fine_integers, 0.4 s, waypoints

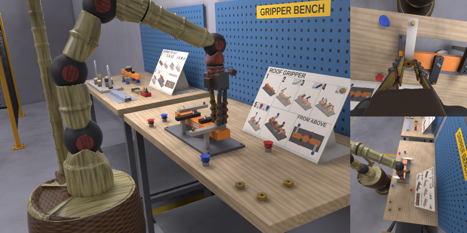R 532 -45 124, 0 0 -100, -15 99 0, 28. Base. Camera -118 -1114 521, 39 88 -29, 90 -43 -8
53205,-4456,12428,-2353,31323,50,2776,0,0,0

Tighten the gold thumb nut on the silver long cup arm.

53188,-4459,12479,-1669,31377,40,4276,-1,-4,-2
